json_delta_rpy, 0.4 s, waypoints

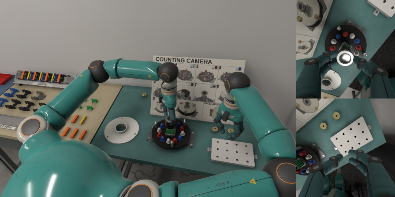R 513 -300 136, 0 0 -100, -18 -98 0, 13, tips 0 -15 146, 12 15 146, -12 15 147. L 481 -71 127, 0 0 -100, -70 -71 0, 33, tips 0 26 145, 12 -25 146, -12 -24 146. Base. Camera -59 -406 789, 59 48 -65, 57 -82 -9

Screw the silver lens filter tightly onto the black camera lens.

{"right": {"position": {"x": 0.1, "y": -0.1, "z": 0.0}, "rotation": {"roll": 0.0, "pitch": 0.1, "yaw": 0.3}, "thumb": {"thumb_x": 0.0, "thumb_y": -0.5, "thumb_z": 0.2}, "index": {"index_x": 0.0, "index_y": -0.2, "index_z": 0.1}, "middle": {"middle_x": 0.0, "middle_y": -0.1, "middle_z": 0.3}}, "left": {"position": {"x": -0.3, "y": 1.5, "z": -0.4}, "rotation": {"roll": 0.0, "pitch": 0.0, "yaw": -53.5}, "grip": 0.15, "thumb": {"thumb_x": 0.0, "thumb_y": -9.6, "thumb_z": -2.6}, "index": {"index_x": 0.0, "index_y": 8.7, "index_z": -2.1}, "middle": {"middle_x": 0.0, "middle_y": 6.3, "middle_z": -1.1}}, "base": {"forward": 0.1, "left": 0.6, "turn_left": 0.0}}
